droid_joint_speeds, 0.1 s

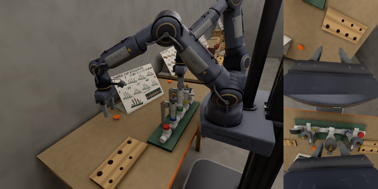R joints -65 32 -21 111 -4 54 39, 305 42 265, 0 0 -100, -17 99 0, 51. L joints 14 34 -10 73 -14 66 1, 522 418 241, 0 0 -100, -30 95 -1, 56. Torso joints 596. Base. Camera 19 824 628, 53 -72 -45, -83 -55 -9

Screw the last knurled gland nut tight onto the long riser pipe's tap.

[0.42, -0.04, 0.55, -0.03, -0.30, 0.06, -1.77, 0.53, 0.00, 0.00, 0.00, 0.00, 0.00, 0.00, 0.00, 0.49, 0.000, 0.000, 0.000, 0.00]
